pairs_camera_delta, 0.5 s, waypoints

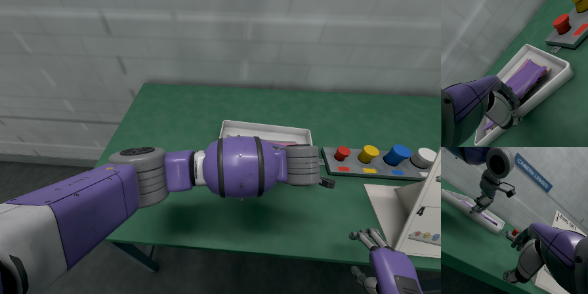R 297 233 432, 10 19 98, 18 -97 17, 52, tips 15 14 124, 24 80 126, 6 81 125, -10 40 66. L 137 74 589, -21 60 77, -16 76 -63, 17, tips 15 -31 124, 24 -62 125, 6 -62 125, -10 -40 66. Base. Head 12 50. Camera 540, 0 -64 -77

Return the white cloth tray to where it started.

R: position x=+0 y=+0 z=+0 grip=+1 thumb thumb_x=+0 thumb_y=+0 thumb_z=+0 index index_x=+0 index_y=+0 index_z=+0 ring ring_x=+0 ring_y=+0 ring_z=-1 | L: position x=+0 y=+7 z=+9 rotation rx=+0.0 ry=+0.1 rz=+0.0 grip=-5 thumb thumb_x=+0 thumb_y=-4 thumb_z=+0 index index_x=+0 index_y=+3 index_z=+0 middle middle_x=+0 middle_y=+4 middle_z=+0 ring ring_x=+0 ring_y=+0 ring_z=+0
